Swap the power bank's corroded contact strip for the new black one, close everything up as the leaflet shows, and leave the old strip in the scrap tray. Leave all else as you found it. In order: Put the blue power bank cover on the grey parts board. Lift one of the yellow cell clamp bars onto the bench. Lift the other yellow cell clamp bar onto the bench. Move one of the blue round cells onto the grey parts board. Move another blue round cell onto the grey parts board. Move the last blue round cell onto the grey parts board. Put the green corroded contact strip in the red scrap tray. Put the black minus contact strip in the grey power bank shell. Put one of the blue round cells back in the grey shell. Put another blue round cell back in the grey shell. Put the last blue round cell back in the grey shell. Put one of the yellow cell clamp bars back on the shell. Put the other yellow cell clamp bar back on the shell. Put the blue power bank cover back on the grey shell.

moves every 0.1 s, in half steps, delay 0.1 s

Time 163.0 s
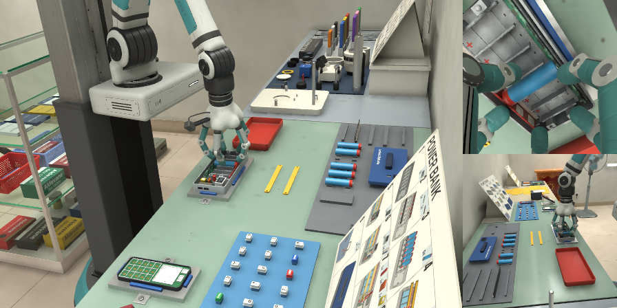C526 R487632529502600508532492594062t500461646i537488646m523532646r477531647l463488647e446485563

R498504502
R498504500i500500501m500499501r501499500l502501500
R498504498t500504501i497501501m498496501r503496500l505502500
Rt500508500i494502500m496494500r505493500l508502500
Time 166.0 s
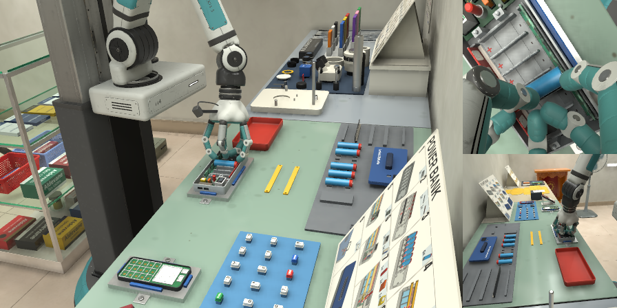C526 R488633530487592463530540587004t500485638i535495646m506505635r494505635l465495646e452485572

R499504506467500511500
R500504504469500511500
R500504502471500511500
R500502500473500508500l533503483
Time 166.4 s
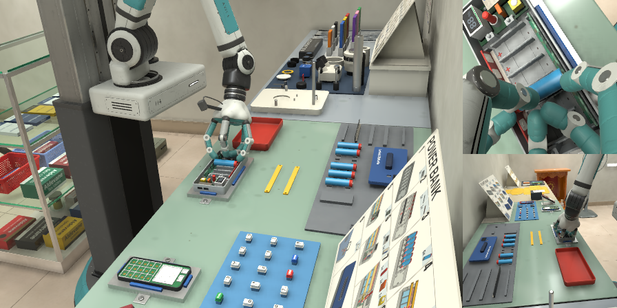C526 R488634530480579443526561575004t500485638i535496646m506505635r494505635l466496646e462489575

R500502500475500508500
R500502500477500508500
R500500500480500506500l533502483
R498502498482500506500
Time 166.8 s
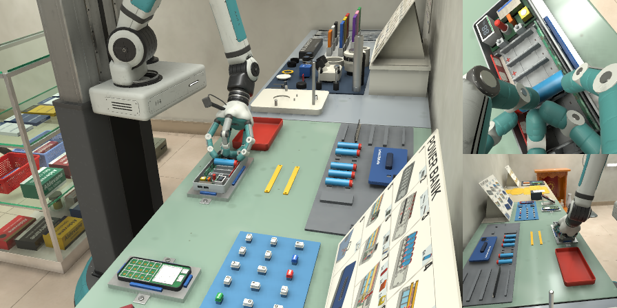C526 R488633530477570432523572566003t500485638i535497646m507503634r494503634l466497646e470493578

R498502498481500508500
R498502498482500506500
R498504496488500503500
R498506496i470501485m497504501r502504501l528501485
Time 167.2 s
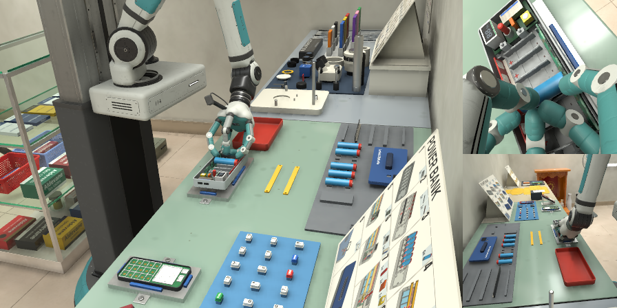C526 R488632530475562426521578559001t500485638i516497639m505501632r495501633l485495639e475495580

Rt500507499i483503492m495499500r505499500l517504492
R498506496496500502500
Ri483505491m495499500l516506491
R496506498t500506498i481506489m493497498r507497498l518507489
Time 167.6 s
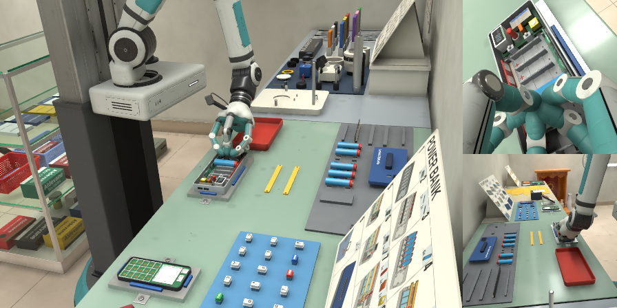C526 R488632530475562426520578559000t500489639i515496641m505500635r495501635l486494641e475496580

Rt500507497i480506488m493496497r507496497l519508488
Rt500508496i479506487r508495496l520508487
Ri479506486m492495495l521508486
Rt500509495i478507486m492494495r509494494
Ri478507485m491494495l522508485
Ri477507485m491494494
Rt500510494i477507484m491493493r510493493l523509484
hold
Rr510492492
Rt500511493i476507483m490492493l524509483
hold
Rm490492492
Ri475508483r511491491
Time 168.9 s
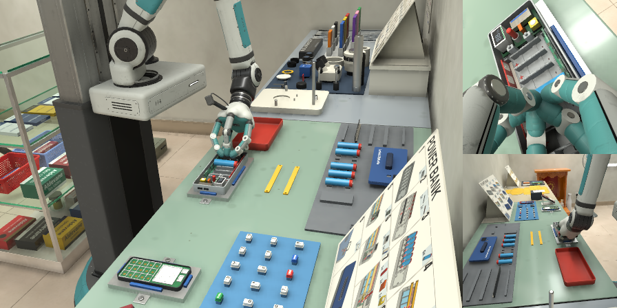C526 R488633530475562425520579558000t500491642i514496644m504500637r495501638l486494644e475496580

Rt500512493
Ri475508482
Rt500512492m490491491l525510481
Rt500512492m489491491
Ri474508482r511490490
hold
Rt500513491i474508481
Rl526510481
Rr512490489
Rm489490490
hold
Rr512490490
hold
Rt500513492m489491491l525510481
Rr511490490
Rt500512492i475508482r511491490l525510482
R496502496i476508483m490492492r510491491l524509483
R496494496t500501497i487504491m497502499r503501498l512505491
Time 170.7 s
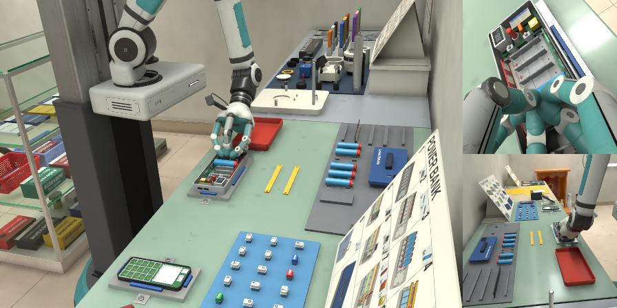C526 R488632530475562425520579558000t500491642i514496645m504500638r495501639l486494645e476496580

R496488498502500500500t500482503i509497500m510519507r490519506l491498500
R496486498516500495500t500476504i523492502m519531509r482530508l477493502
R496490496529500489500t500472505i523492503m518529508r483528508l476493503
R498492494533500487500t500483502r487521504
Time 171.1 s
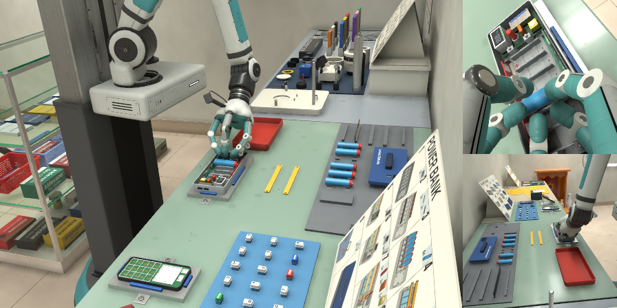C526 R488630530477571433523571567042t500469646i530490646m517522645r482522645l471490646e467491578

R498494496535500489500i508497500m509514501r491515501
R498494498535500489500m508511501r491512501
R498494496535500487500m507509501r493510501
R498494496535500487500i501500500
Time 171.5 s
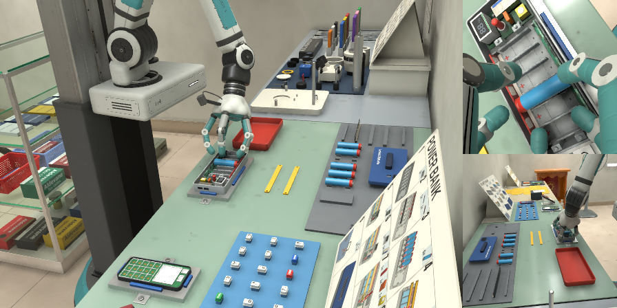C526 R488630530485589458529545585071t500460647i538487646m526536647r473537647l462488647e453485575

R498492496535500489500m499499500r500501500
R498492494535500489500m497496500r503496500
R496492494535500487500m497495500r504494500
R496494494535500487500
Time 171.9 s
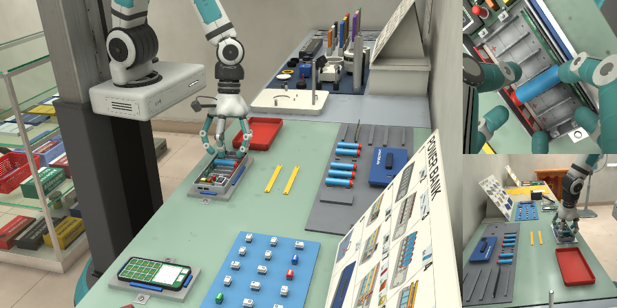C526 R487629529493598480532521592067t500460647i538488646m525534647r475535647l462488647e444483572

R498494494535500487500
R498496496535500487500
R498496498531500489500
R500496498519498492500
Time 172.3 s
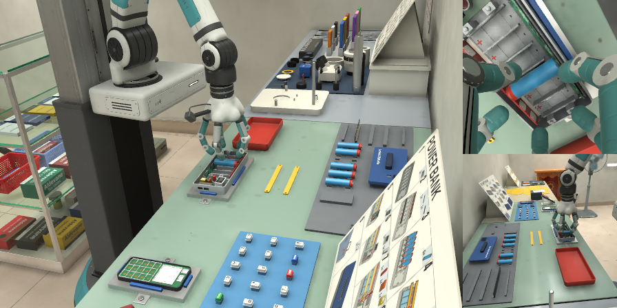C526 R487628529502600505533494594064t500460647i538488646m524533647r476533647l462488647e443483567

hold
hold
hold
hold
R498506500500500502500
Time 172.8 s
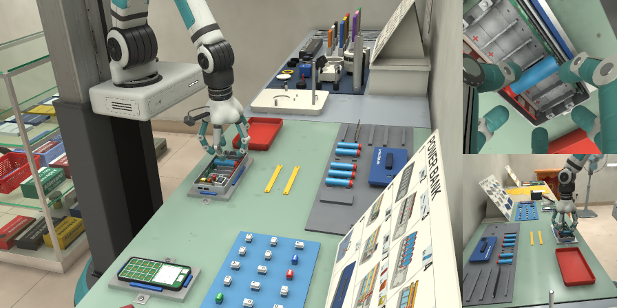C526 R488628529503600508532491594064t500460647i538488646m524533647r476533647l462488647e443483566

R498514500500500504500
R498516500
R498512500
R498508502
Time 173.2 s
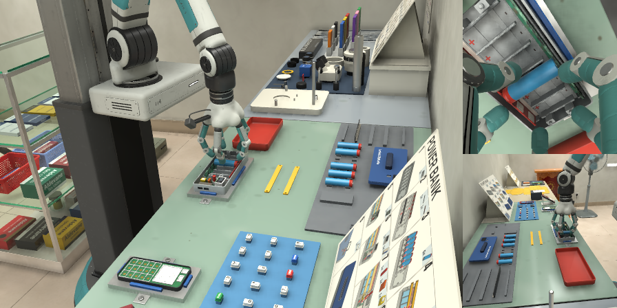C526 R488631529501600508532492594064t500460647i538488646m524533647r476533647l462488647e445484564

R498508502
R498506500
R498504498t500502500i499500500m498498500r502498500l502501500
R496504498t500505500i495501500m496495500r504495500l501500500
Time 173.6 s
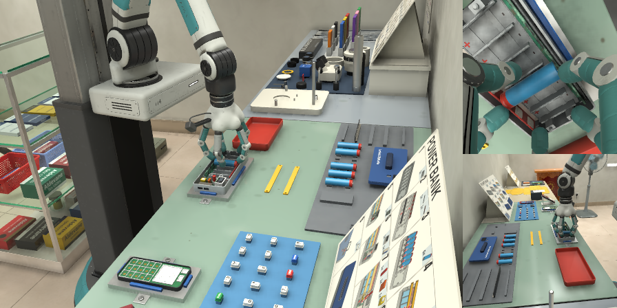C526 R487632529501600508532492594064t500461647i538488646m524532647r476532647l463488647e446485563

R496504498t500509500i492503500m494493500r505492500
R498502498t500510500i501500500m494491500r506491500l500499500
Rt500503500i499500500m499498499r501498499l502499500
Rt500502498i492502497m497495497r504495497l509502498
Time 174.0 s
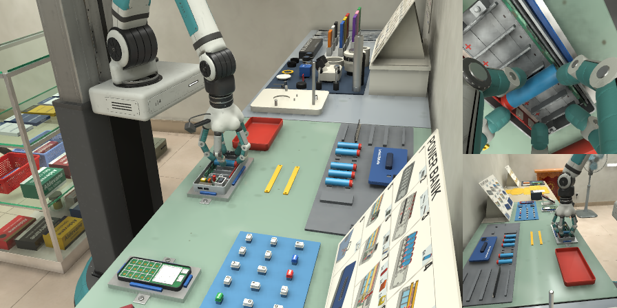C526 R487632529501600508532492594045t500470647i536489647m518525647r482525647l463489646e446485563

R500502500
hold
Rr501499499l507501498
hold
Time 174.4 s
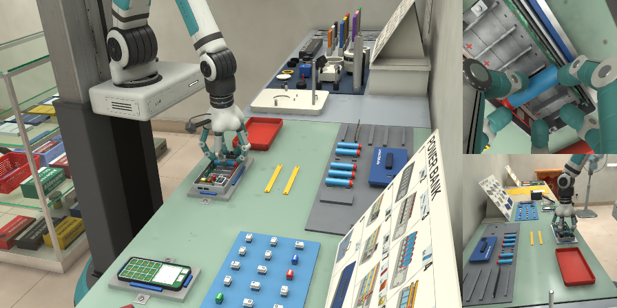C526 R488632529501600508532492594039t500470645i536490646m516522644r484522644l465490646e446485563

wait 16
R498500500
R498498500
R498496500
Ri492501498l507501498
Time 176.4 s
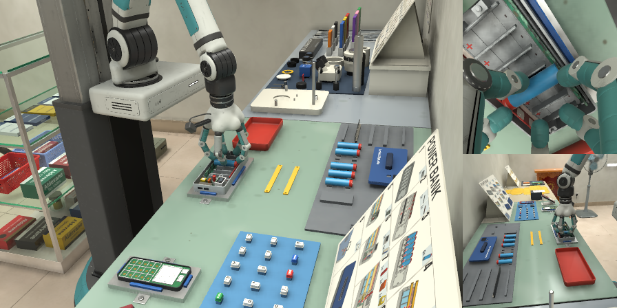C526 R487632529501600508532492594039t500470645i535490646m516522644r484522644l465490646e446485563

Rt500501499i491501497m499498499r501499499l509501497
Rt500502499i490502497m498497499r502498499l510502497
Rt500503499i489502496m497497498r502497498l511502496
Ri487503496m497497498r503496498l513502496
Rt500503499i486503495m497497498r503496498l514503495
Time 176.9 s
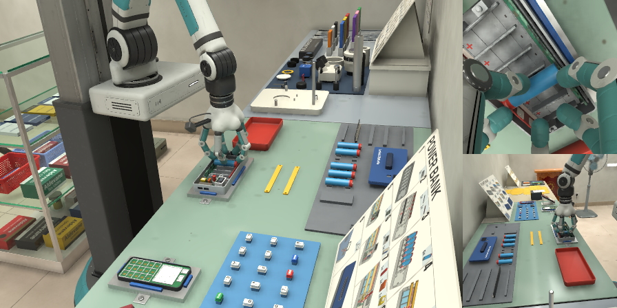C526 R487632529501600508532492594033t500473644i535490646m514519643r486519642l465490646e446485563

Rt500503499i485503495m498497499r502496499l515503495
Rt500503499i484503494m498497498r502497499l516503494
Rt500503499i483504493m498496498r502497498l518503493
Ri481504493m498496498r502497498l519504493
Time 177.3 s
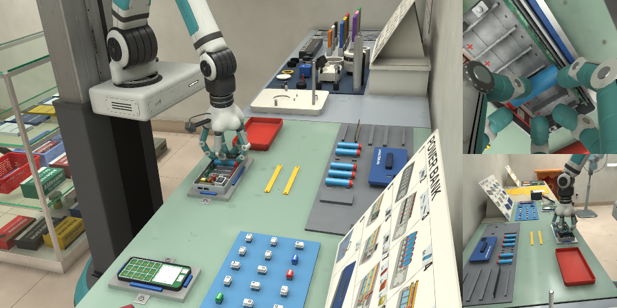C526 R487632529501600508532492594025t500476643i535491646m511515641r489515641l465491646e446485563

Rt500503498i480504492m498497498r502497498l520504492
Ri479505491m498497498r502497498l521504491
Rt500503498i478505490m498497498r502497498l522504490
Ri477505490m498497498r502497498l523505490
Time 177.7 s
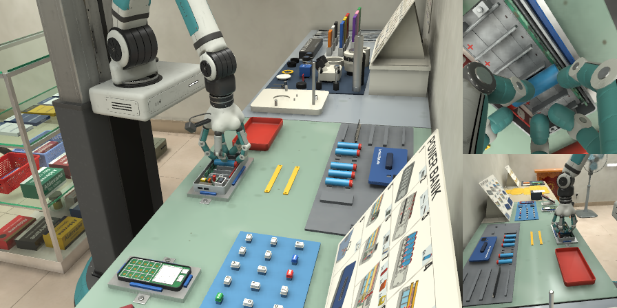C526 R487632529501600508532492594017t500479641i535491646m509512638r491512638l465491646e446485563

Rt500502499i476505489m498497498r502497498l524505489
Rt500502499i475506488m498497498r502497498l526505488
Rt500500501i477505490m500500501r500500501l523504490
Rt500503499i472506487m498498499r502497499l528506487
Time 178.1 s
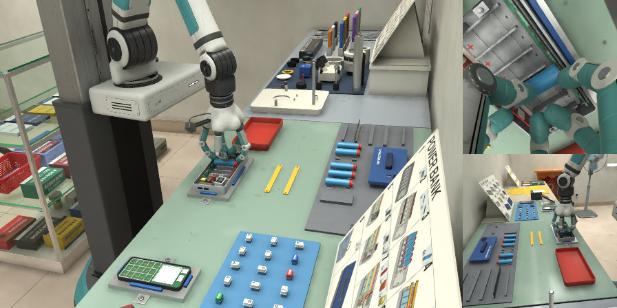C526 R487632529501600508532492594012t500481640i535492646m507509637r493509637l465492646e446485563

Ri471506486m497497498r503497498l529506486
Rt500504497i470507485m496496496r504496496l530506485
Rm496496497r504497497l531506485
Rt500503499i468507484m496497497r503497497l532506484
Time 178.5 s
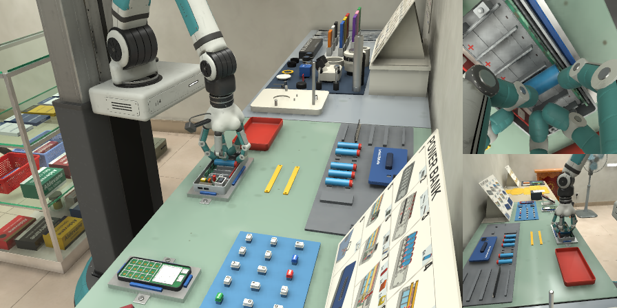C526 R487632528501600508532492594006t500485638i535492646m506506635r494506635l465492646e446485563

Rt500502499i467507483m496497497r504497497l533507483
Rt500502499i466507482m496497497l534507482
Rt500502499i465507481m495497497r505497497l535507481
Rt500502499i464508480m495497496r505497496l536507480
Rt500502499i463508479m494497496r506497496l537507479
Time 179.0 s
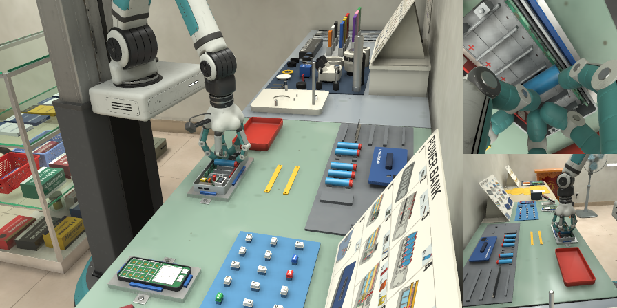C526 R487632528501600508532492594002t500487637i535493646m506504635r494503634l465492646e446485563

Rt500502499i463508478m494497496r506497496
Rt500502499i462508478m494497496r507497496l538507478
Rt500502499i461508477m494497496l539507477
hold
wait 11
